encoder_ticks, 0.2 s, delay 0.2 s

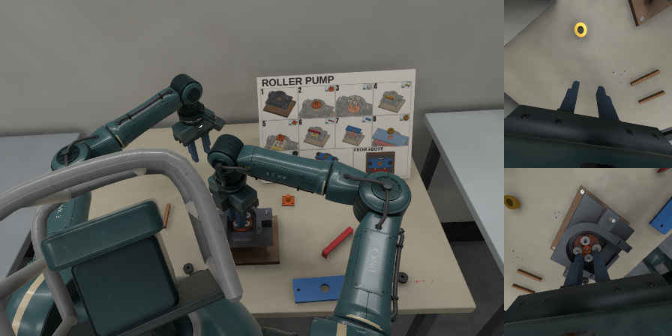R joints 98 9 -86 95 -82 94 -65, 394 41 105, 0 0 -100, -48 -88 0, 19. L joints 96 29 -86 63 92 -98 -85, 586 208 111, 0 0 -100, -87 49 0, 32. Torso joints 267. Base. Camera -113 -195 814, 67 25 -70, 27 -96 -7
3165,2147,1066,3125,1120,3120,1309,19,3143,2373,1067,2761,3094,928,1085,32,267,0,0,2048

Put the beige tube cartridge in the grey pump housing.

3189,2152,1088,3117,1146,3145,1305,19,3143,2373,1067,2762,3094,928,1086,32,267,0,0,2048
